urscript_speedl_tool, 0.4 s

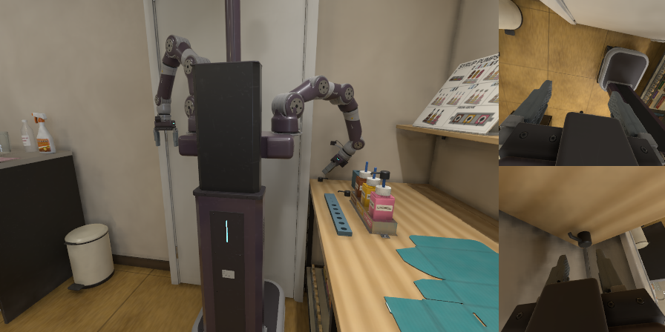R 434 326 1258, -51 76 39, -61 0 -79, 46. L -438 162 1214, 0 100 0, 98 0 -19, 94. Base. Camera 394, 0 23 97, 100 1 0

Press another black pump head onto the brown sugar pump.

speedl(in_tool([0.002, 0.009, 0.037, -0.07, 0.00, -0.08]), a=5) # right
rq_move(131) # right
speedl(in_tool([-0.001, 0.000, 0.000, 0.00, 0.00, 0.00]), a=5) # left
rq_move(0) # left
set_base([0.000, 0.000, 0.000])
